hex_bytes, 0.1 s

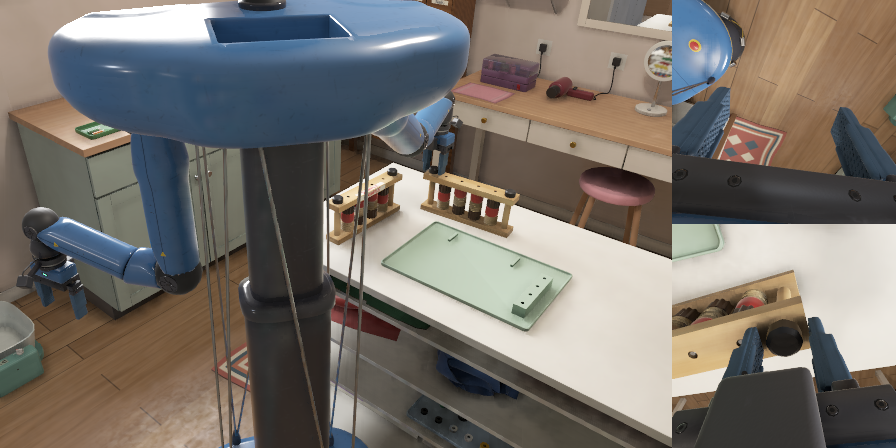R 323 823 1705, 0 100 -1, -76 0 65, 44. L -623 904 1103, 0 100 0, -90 0 43, 94. Base. Camera 1768, 1 52 86, 100 -2 0

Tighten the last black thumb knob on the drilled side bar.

7FD80380480080181BF40800800800800800800000800800800
